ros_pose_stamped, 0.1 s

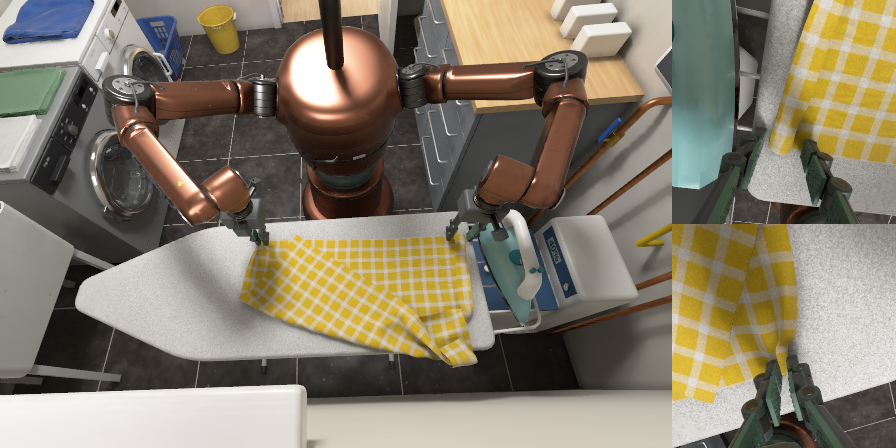R 577 -240 901, 0 0 -100, -7 -100 0, 9. L 599 313 904, 0 -6 -100, -8 -99 6, 44. Camera 964 22 1730, -45 -5 -89, 3 100 -7
right_pose: {position: {x: 0.5765, y: -0.2398, z: 0.9010}, orientation: {x: 0.999, y: -0.034, z: 0.000, w: 0.000}}
right_gripper: {position: 0.0095}
left_pose: {position: {x: 0.5988, y: 0.3130, z: 0.9042}, orientation: {x: 0.999, y: -0.041, z: 0.000, w: 0.029}}
left_gripper: {position: 0.0442}

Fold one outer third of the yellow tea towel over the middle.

right_pose: {position: {x: 0.5767, y: -0.2373, z: 0.8991}, orientation: {x: 0.999, y: -0.034, z: 0.002, w: 0.000}}
right_gripper: {position: 0.0078}
left_pose: {position: {x: 0.5989, y: 0.3131, z: 0.9041}, orientation: {x: 0.999, y: -0.041, z: 0.000, w: 0.029}}
